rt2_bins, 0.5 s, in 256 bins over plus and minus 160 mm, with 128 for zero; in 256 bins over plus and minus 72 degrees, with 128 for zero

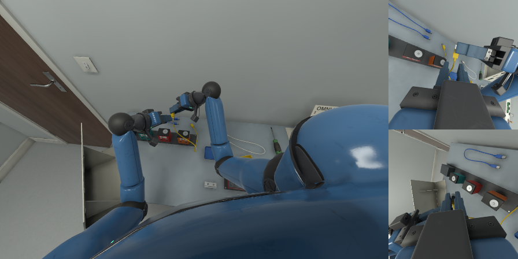R 555 -98 1065, 39 66 -64, 13 -73 -67, 11. L 506 -50 1075, 38 -65 -66, -33 -76 56, 23. Base. Head -22 56. Camera 95 -25 1581, 51 -20 -83, -37 -93 0

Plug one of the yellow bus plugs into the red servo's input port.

0 124 129 128 136 132 127 255 140 106 110 126 127 128 193 128 128 128 128 128
